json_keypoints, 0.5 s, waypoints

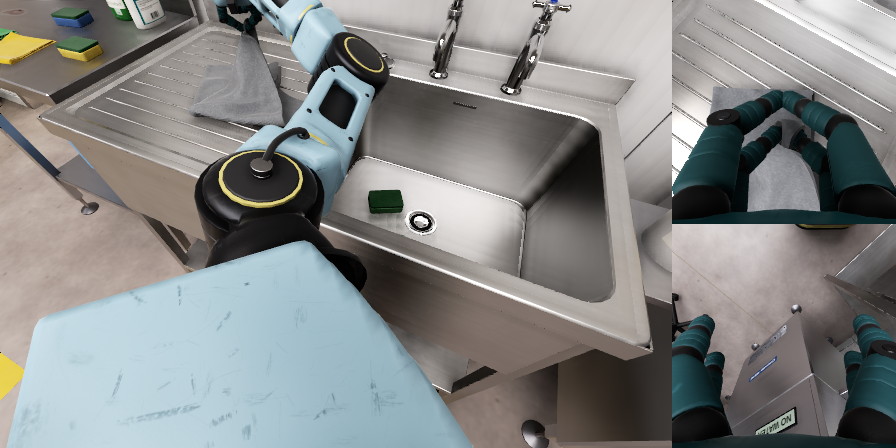R 418 -242 1033, 0 0 -100, 0 100 0, 112, tips 19 -66 131, 19 66 131, -19 66 131, -19 -66 131. L 144 844 1046, 15 65 -75, 97 -22 0, 0, tips 19 4 132, 19 -6 133, -19 -8 133, -19 8 133. Camera 78 71 1300, 20 56 -80, 94 -34 0
{"right": {"points": [418.3, -241.5, 1153.2, 418.1, -307.5, 1033.3, 418.0, -175.8, 1033.2], "thumb": [18.6, -65.9, 131.1], "index": [18.6, 65.8, 131.2], "middle": [-18.6, 65.8, 131.2], "ring": [-18.6, -65.8, 131.2]}, "left": {"points": [125.7, 766.7, 1136.0, 153.5, 841.8, 1046.1, 134.1, 846.3, 1046.1], "thumb": [18.7, 4.0, 131.7], "index": [18.6, -6.0, 132.6], "middle": [-18.6, -7.9, 132.9], "ring": [-18.6, 8.4, 132.9]}}

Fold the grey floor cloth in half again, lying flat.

{"right": {"points": [418.2, -241.7, 1153.2, 417.9, -307.6, 1033.3, 418.0, -175.9, 1033.2], "thumb": [18.6, -65.8, 131.2], "index": [18.6, 65.7, 131.2], "middle": [-18.6, 65.7, 131.2], "ring": [-18.6, -65.7, 131.2]}, "left": {"points": [143.5, 784.8, 1126.7, 171.9, 860.6, 1037.6, 152.4, 865.2, 1037.5], "thumb": [18.7, -11.0, 123.0], "index": [18.6, 18.6, 118.7], "middle": [-18.6, 17.5, 119.1], "ring": [-18.6, -17.0, 119.1]}}
